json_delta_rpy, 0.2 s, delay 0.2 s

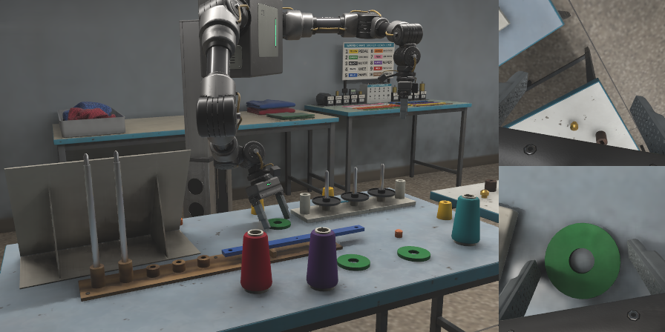R 253 -311 17, 43 -14 -89, -33 -94 -1, 93. L 573 263 273, 0 0 -100, 0 100 0, 110. Camera 649 -1589 485, -34 91 -22, 94 35 -2

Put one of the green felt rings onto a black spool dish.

{"right": {"position": {"x": 0.0, "y": -0.1, "z": 0.4}, "grip": 0.77}}
